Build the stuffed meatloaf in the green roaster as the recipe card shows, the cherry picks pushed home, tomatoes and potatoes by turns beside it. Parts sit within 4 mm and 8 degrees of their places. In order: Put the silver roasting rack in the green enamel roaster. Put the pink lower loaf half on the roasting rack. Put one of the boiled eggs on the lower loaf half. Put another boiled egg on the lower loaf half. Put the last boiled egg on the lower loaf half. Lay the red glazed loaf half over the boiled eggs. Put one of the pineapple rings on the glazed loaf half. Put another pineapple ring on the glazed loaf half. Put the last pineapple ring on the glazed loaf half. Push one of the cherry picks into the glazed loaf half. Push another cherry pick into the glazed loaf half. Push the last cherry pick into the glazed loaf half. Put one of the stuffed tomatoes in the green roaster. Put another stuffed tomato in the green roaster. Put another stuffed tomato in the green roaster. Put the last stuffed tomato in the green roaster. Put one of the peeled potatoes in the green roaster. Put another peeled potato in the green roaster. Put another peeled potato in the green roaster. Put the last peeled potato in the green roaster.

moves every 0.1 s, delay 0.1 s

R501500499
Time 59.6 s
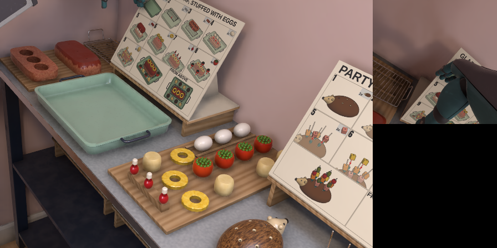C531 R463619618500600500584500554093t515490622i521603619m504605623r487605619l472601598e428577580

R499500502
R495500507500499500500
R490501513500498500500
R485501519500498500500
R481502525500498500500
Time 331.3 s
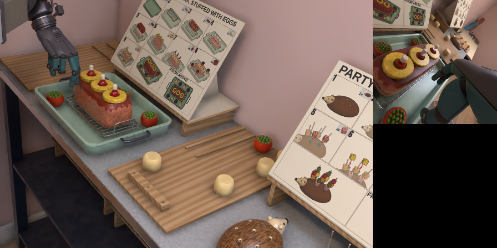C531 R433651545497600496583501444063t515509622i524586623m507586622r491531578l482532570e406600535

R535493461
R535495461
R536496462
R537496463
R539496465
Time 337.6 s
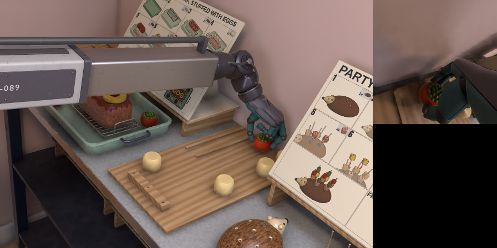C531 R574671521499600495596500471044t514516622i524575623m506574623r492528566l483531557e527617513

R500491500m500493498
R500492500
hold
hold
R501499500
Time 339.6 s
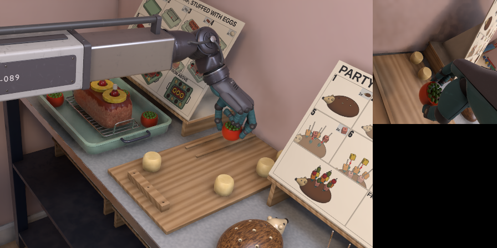C531 R546652498499600496593499462044t514516622i524575623m506574623r492528564l483531557e499601493

R458496484500505501500t502514498i499494500
R457496489500504501500
R456496493499504501500
R455497499499505501500t501511498m500494499
R455498505500505501500t501509498i500495499m500495499
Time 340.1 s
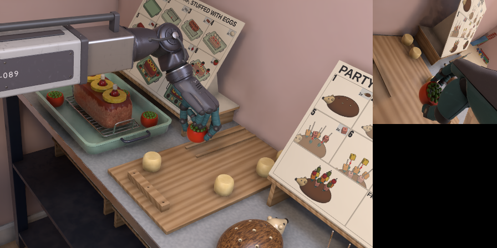C531 R525649490498600496590499456044t515516622i523576623m506574623r492528564l483531557e478599485

R457498511500505501500t501508498i500496499m500496499
R458498515500505501500t500507499m500497499r499501499l501500502
R460498519500504501500t500510499i499495500m500495499
R461498520500504501500t501516497i499492499m500492498
R461498520500504501500t501518496i499491499m500491498l500500501
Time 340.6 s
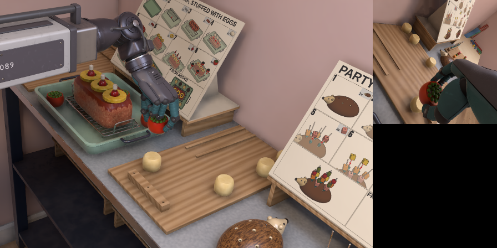C531 R501648493498600496586499448045t515516622i524576623m506575623r492529564l483531557e458598490

R459499519500505501500
R458501519500505501500t501516497i499492499m500492498r500500498l501500500
R459502520500504502500t501514497l501500500
R460503522500504502500i499493499m500493498
R461504524500503501500t500513497
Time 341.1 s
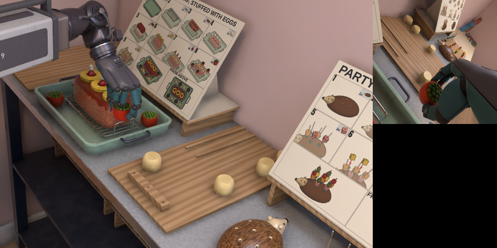C531 R479648503498600496581499442044t515516622i523576623m506574623r492529564l483531557e440597498

R463507527
R466509530500499501500
R470511530500498501500t501514497
R474512529501498501500
R478515525501498501500
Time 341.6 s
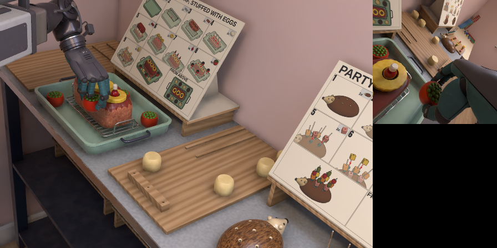C531 R457652517498600495580499440044t515516622i523576623m506574623r492529564l483531557e425601510

R482518520500498501500
R489522513500498501500
R495523507
R498522503
R499519501
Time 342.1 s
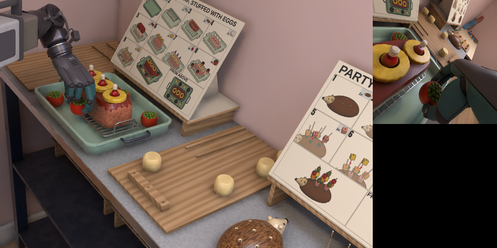C531 R448661526498600495582499442044t515516622i523576623m506574623r492529564l483531557e418609517

R500516500
R501512500
R502509500
R502506500
R501503500
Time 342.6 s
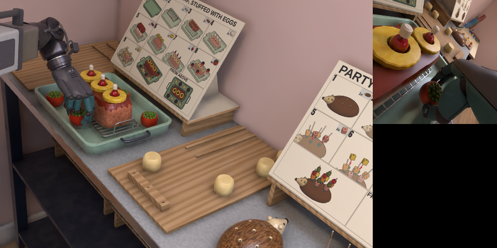C531 R448670526497600495582500443044t515516622i523576623m506574623r492529564l483531557e417615518

R501501500
hold
hold
R501502500
R501505501
R501507501
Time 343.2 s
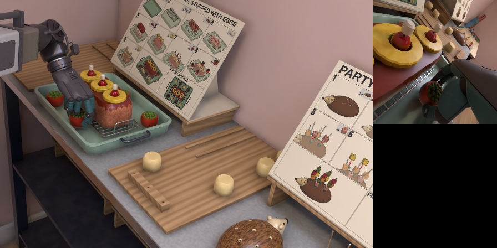C531 R448671526497600496582500443044t515516622i523576623m506574623r492529564l483531557e417616518

R501506500
R501505500
R501504499
R501503499
R501502499
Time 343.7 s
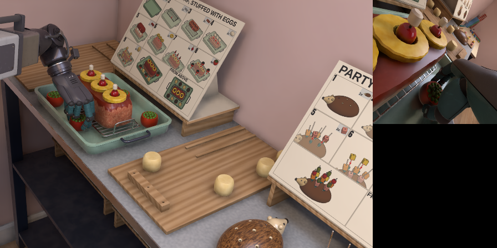C531 R447674527497600496582500443044t515516622i523576623m506574623r492529564l483531557e417619518

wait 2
R501502500t500507499i500496500m500496499r500500499
Rt500499500i500499500m500499500r500500499
Ri500501500m500501500r499500500
Rt500499500r499500500
Rt500499500i500501500m500501500r500500499
Rt500499500i500501500m500501500r500500499
